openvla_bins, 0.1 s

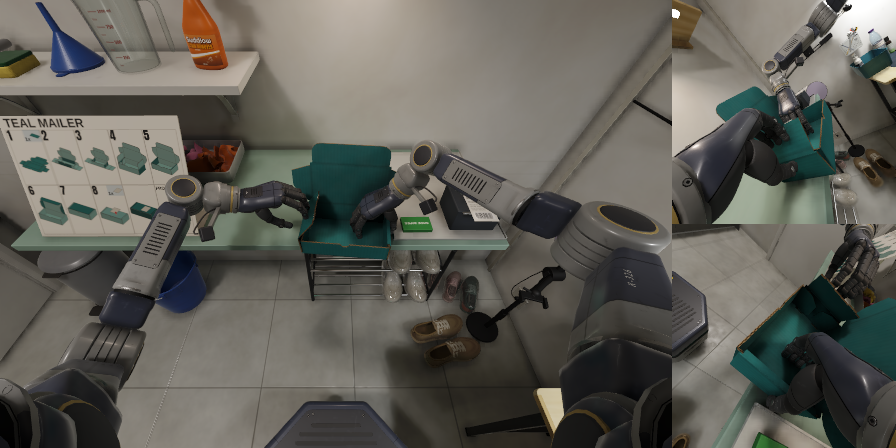R 104 21 700, 8 65 75, -99 10 2, 65, tips 15 8 124, 21 88 125, 4 87 125, -12 84 121, -27 86 109. L -97 -12 640, 56 45 70, -80 51 32, 35, tips 15 -23 125, 21 -71 125, 4 -73 125, -12 -74 122, -28 -76 109. Base. Head 0 49. Camera 561, 0 -66 -75

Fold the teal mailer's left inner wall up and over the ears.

128 128 128 128 128 128 132 128 127 128 128 128 128 128 129 128 128 128 128 128 128 128 133 129 130 126 123 140 102 128 128 128 128 128 128 128 128 128 128 128 128 128 128 128 128 128 128 128 128
